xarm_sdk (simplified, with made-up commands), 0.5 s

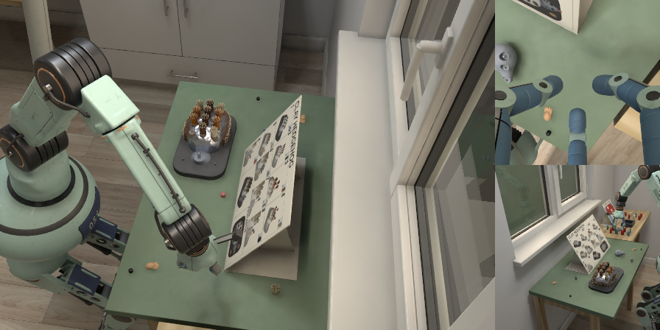R 397 -169 144, 5 25 -97, -9 -96 -26, 34, tips 0 -25 147, 22 12 146, -22 13 147. Base. Camera 547 -721 1210, -6 62 -78, 99 13 2
arm.set_servo_cartesian([396.8, -169.0, 144.3, -165.1, -1.4, -5.5])
arm.set_gripper_position(201)
arm.move_thumb(0.0, -24.5, 146.7)
arm.move_index(21.7, 12.4, 146.4)
arm.move_middle(-21.6, 12.6, 147.0)
base.move(0.0, 0.0, 0.0)

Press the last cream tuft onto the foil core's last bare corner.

arm.set_servo_cartesian([460.2, -213.2, 110.2, -163.4, -0.1, -21.3])
arm.set_gripper_position(207)
arm.move_thumb(0.0, -25.5, 146.7)
arm.move_index(21.0, 12.6, 146.3)
arm.move_middle(-21.8, 12.8, 146.9)
base.move(0.0, 0.2, 0.0)
